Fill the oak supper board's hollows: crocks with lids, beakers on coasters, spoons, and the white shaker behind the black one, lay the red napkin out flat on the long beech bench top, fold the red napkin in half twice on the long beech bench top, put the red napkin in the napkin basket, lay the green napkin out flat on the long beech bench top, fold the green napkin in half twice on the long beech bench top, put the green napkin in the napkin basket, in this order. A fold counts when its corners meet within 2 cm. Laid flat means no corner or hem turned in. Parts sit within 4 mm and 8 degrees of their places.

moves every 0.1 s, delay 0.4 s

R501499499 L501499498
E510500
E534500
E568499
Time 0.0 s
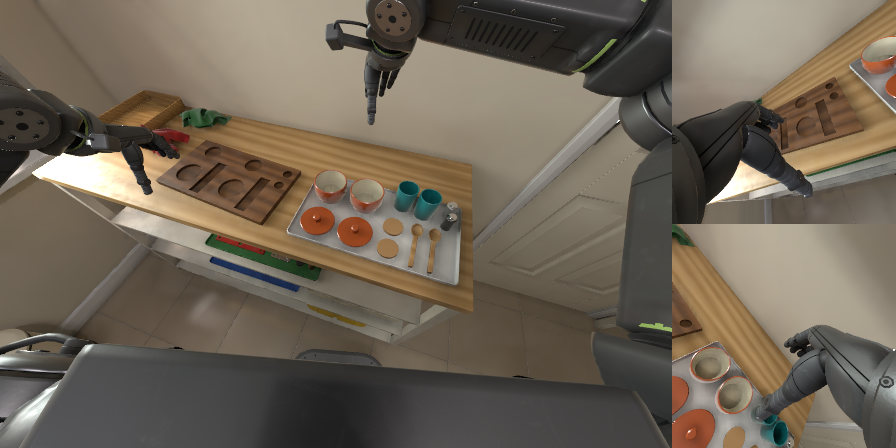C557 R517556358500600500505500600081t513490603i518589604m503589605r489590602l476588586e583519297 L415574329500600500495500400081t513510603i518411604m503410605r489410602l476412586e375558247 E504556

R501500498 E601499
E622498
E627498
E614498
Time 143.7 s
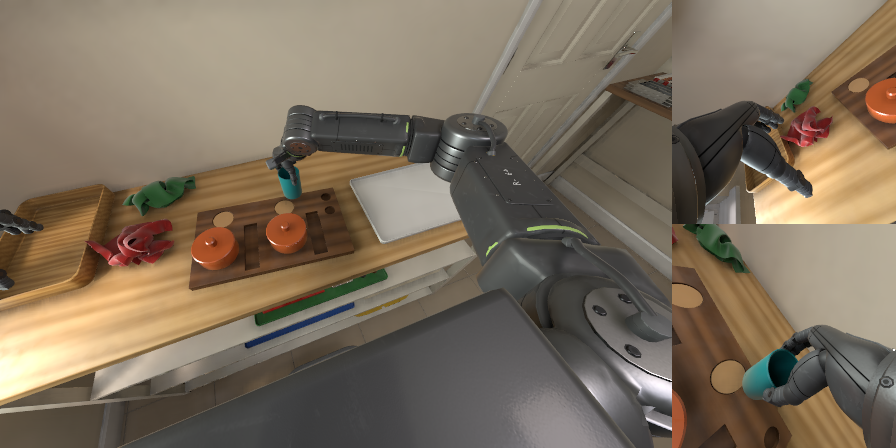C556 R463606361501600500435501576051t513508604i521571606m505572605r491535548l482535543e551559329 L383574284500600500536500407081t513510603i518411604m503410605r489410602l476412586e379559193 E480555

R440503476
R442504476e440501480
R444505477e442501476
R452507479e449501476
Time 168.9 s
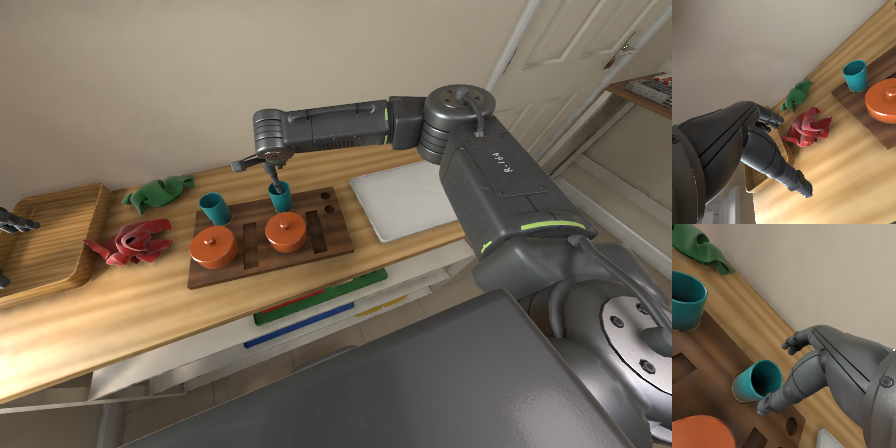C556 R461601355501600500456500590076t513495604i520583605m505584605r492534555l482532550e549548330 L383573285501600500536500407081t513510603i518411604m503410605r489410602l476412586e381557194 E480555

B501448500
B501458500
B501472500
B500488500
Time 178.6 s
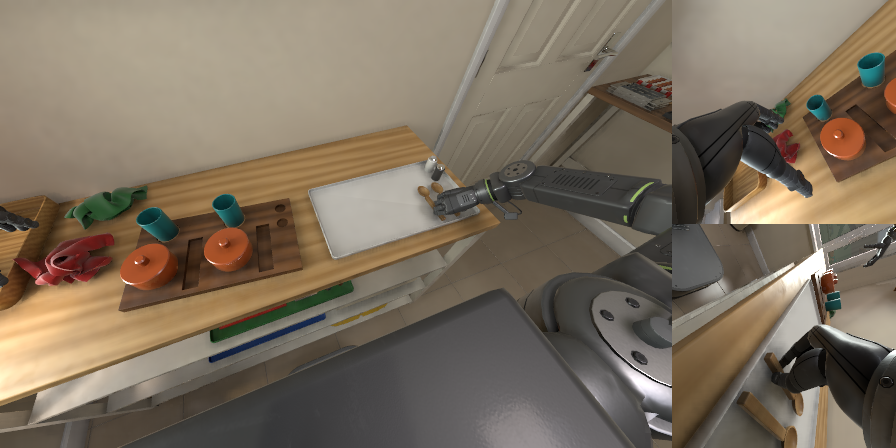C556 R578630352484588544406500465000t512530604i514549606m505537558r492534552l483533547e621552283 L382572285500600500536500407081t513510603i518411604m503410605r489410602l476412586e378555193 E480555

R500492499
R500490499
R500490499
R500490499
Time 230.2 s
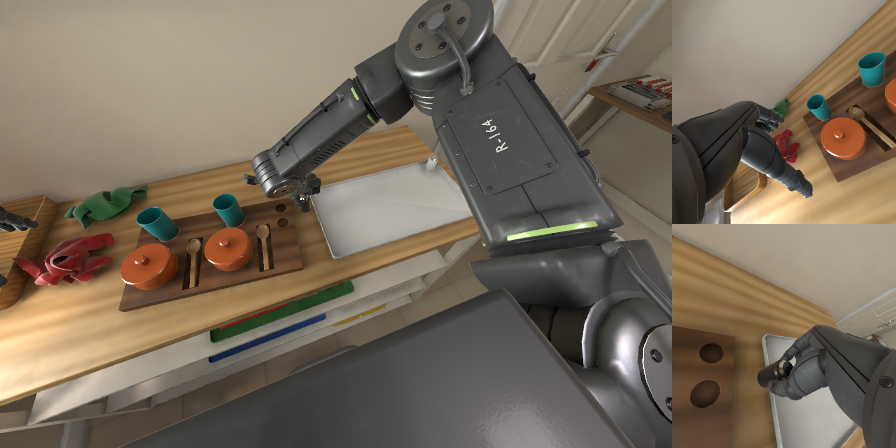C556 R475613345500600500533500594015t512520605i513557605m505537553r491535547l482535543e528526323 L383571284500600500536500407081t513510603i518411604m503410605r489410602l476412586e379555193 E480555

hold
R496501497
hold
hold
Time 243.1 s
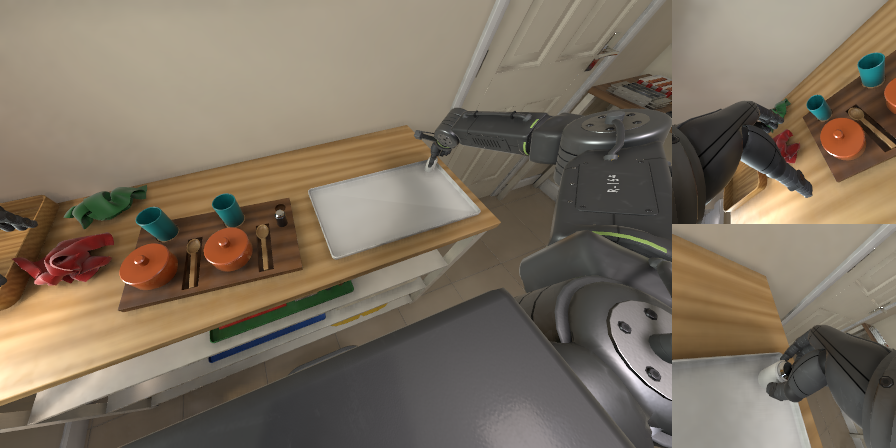C556 R581623402500600500541500591019t512517604i512560605m505537562r492534555l482533550e596549315 L382571284500600500536500407081t513510603i518411604m503410605r489410602l476412586e379555193 E480555

Rt501511498i502489497m500500497r500500498l500500498
Rt501514497i502487496l501500498
Rr500500498l501500498
Rt501514496i501487496m500500497r500500498l501500498
Rr500500498
Rm500500497r500500498l500500498
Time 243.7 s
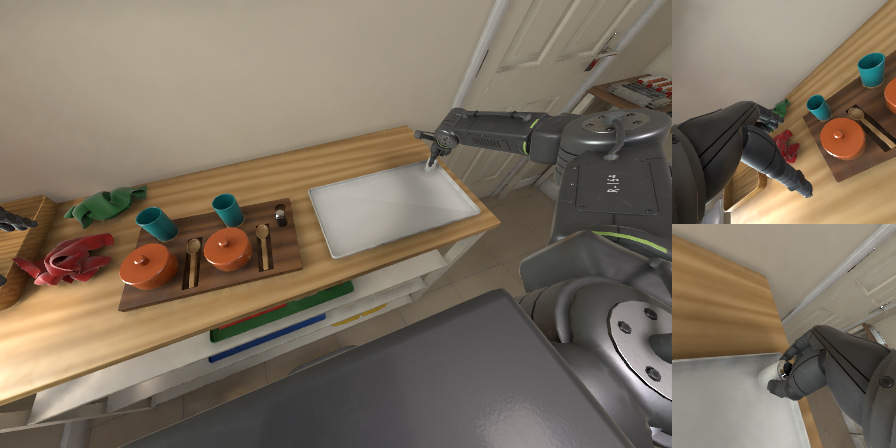C556 R581623402500600500541500591014t513520605i513556605m505537560r492534554l482533548e596549315 L382571284500600500536500407081t513510603i518411604m503410605r489410602l476412586e379555193 E480555

Rm500500497r500500498l500500498
hold
Rt501514497m500500498r500500498l500501498
hold
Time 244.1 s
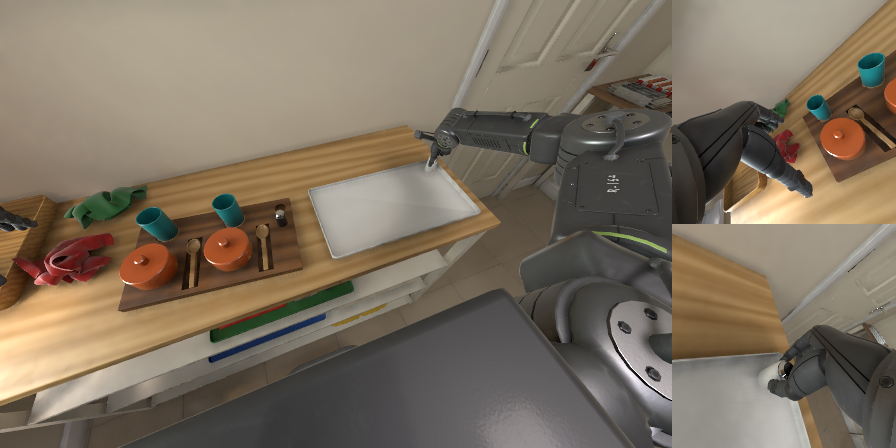C556 R581623402500600500541500591014t513520604i512556605m505537557r492534551l483533546e596549315 L382571284500600500536500407081t513510603i518411604m503410605r489410602l476412586e379555193 E480555

hold
Rm500501499r500501498l500501499
hold
R501498499
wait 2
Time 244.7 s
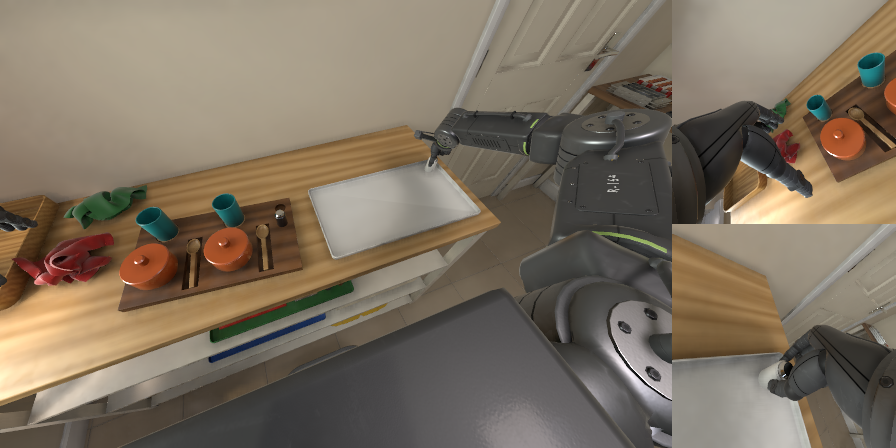C556 R581623402500600500541500591014t513520604i512556605m505537553r492535548l482534543e596549315 L382571284500600500536500407081t513510603i518411604m503410605r489410602l476412586e379555193 E480555

Rr500501499l500501500
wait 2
R500495499
R500489498
R495483496
R488479492
R476477487
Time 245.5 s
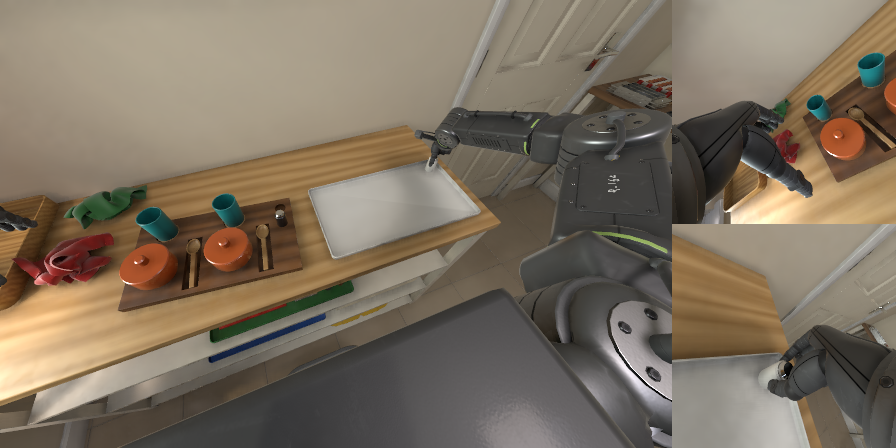C556 R581622402500600500541500591015t513520604i512556605m505538553r492536547l482535543e596549314 L382571284500600500536500407081t513510603i518411604m503410605r489410602l476412586e379555193 E480555

R466476483
R455480479
R447484478
R440491476e486492511
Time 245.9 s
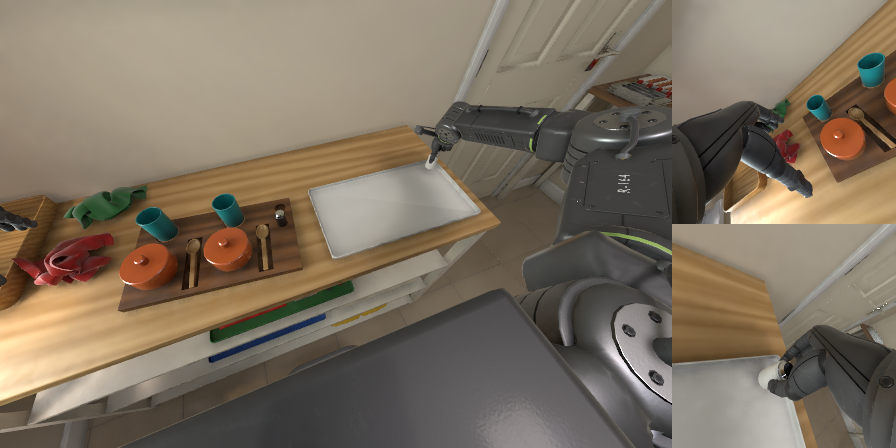C556 R578617400500600500541500591015t513520604i512556605m505538553r492536547l482535543e598546313 L382571284500600500536500407081t513510603i518411604m503410605r489410602l476412586e379555193 E480555

R436496476
R436499476
R436501476
R437500476e469496519
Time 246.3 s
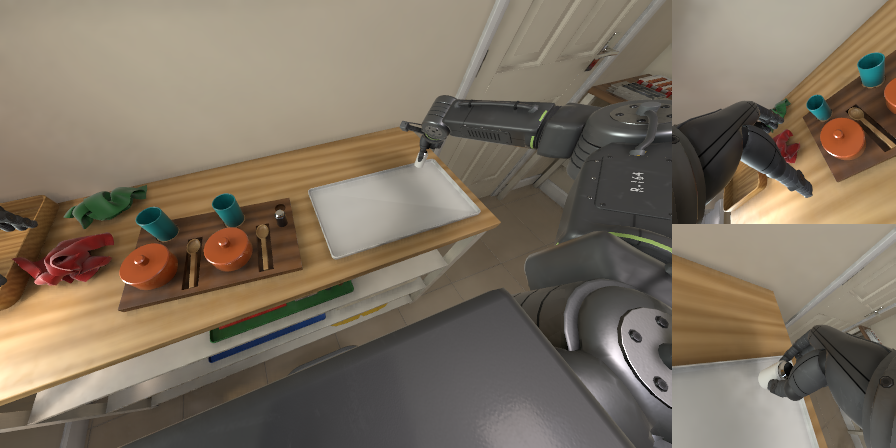C556 R563612394500600500541500591015t513520604i512556605m505538553r492536547l482535543e597544314 L382571284500600500536500407081t513510603i518411604m503410605r489410602l476412586e379555193 E480555

R437500476
R437500476
R437499476e456490520
R437500476e450484519
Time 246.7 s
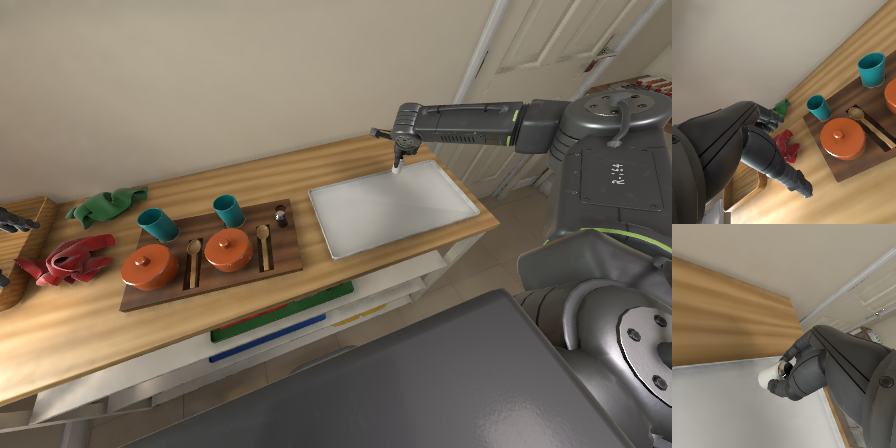C556 R543612386500600500541500591015t513520604i512556605m505538553r492536547l482535543e590544319 L383572284500600500536500407081t513510603i518411604m503410605r489410602l476412586e379556193 E480555

R437500476e445481517
R437501477e441483515
R437501478e438484511
R438501478e434483507
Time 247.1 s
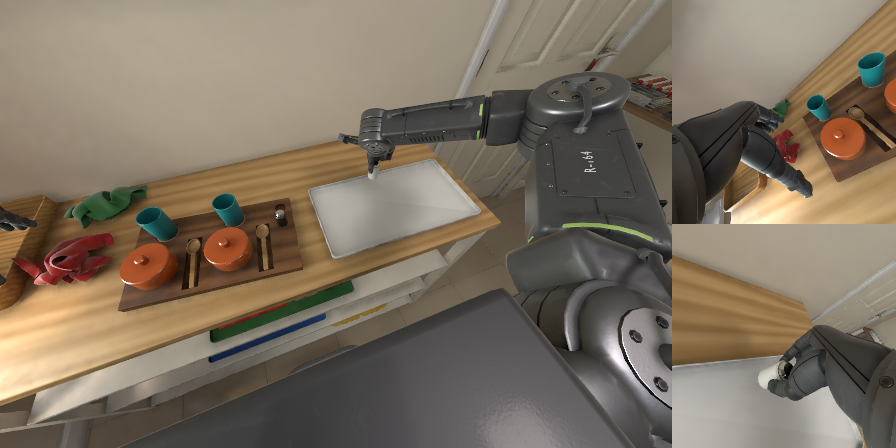C556 R523612378500600500541500591015t513520604i512556605m505538553r492536547l482535543e577540324 L382571284500600500536500407081t513510603i518411604m503410605r489410602l476412586e379556193 E480555

R438500478e435487504
R438499477e434487499
R438499477500500500500e436493496
R438501476e438501494
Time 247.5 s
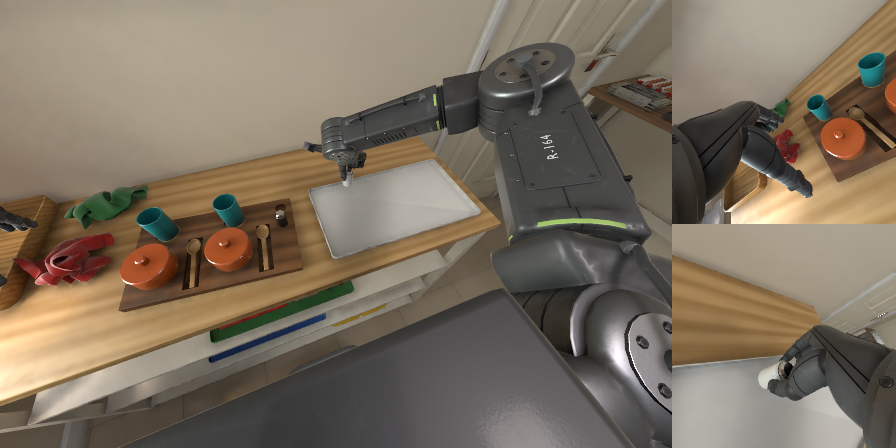C556 R504613371500600500541500591015t513520604i512556605m505538553r492536547l482535543e559535328 L383571284500600500536500407081t513510603i518411604m503410605r489410602l476412586e379555193 E480555

R439502476e442508492
R443505477e447513491
R448507478e452516489
R456509481e459516489
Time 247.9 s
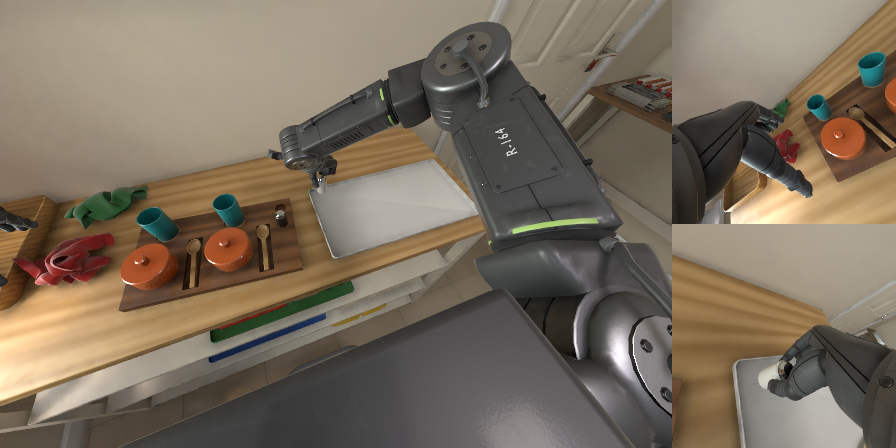C556 R484613364501600500541500591015t513520604i512556605m505538553r492536547l482535543e539532327 L383572284500600500536500407081t513510603i518411604m503410605r489410602l476412586e379556193 E480555

R464509484
R473508487t500514497
R481506491
R489504494
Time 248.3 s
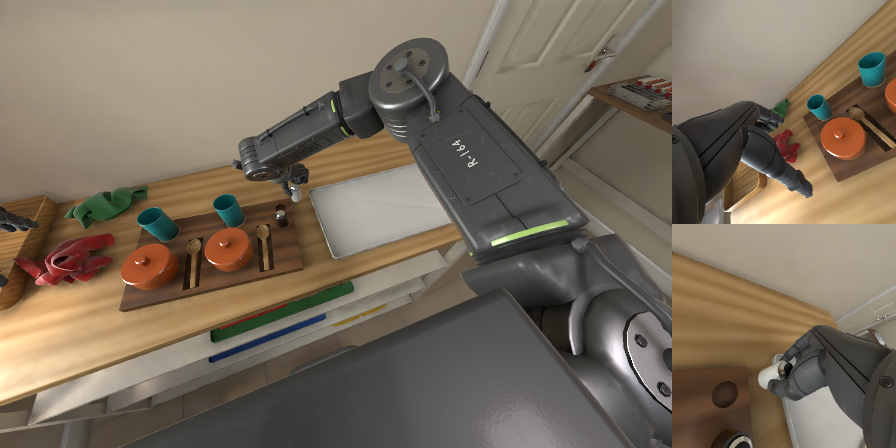C556 R467615357501600500541500591014t513520604i512556605m505538553r492536547l482535543e524536324 L383572284500600500536500407081t513510603i518411604m503410605r489410602l476412586e379556193 E480555

hold
hold
hold
hold
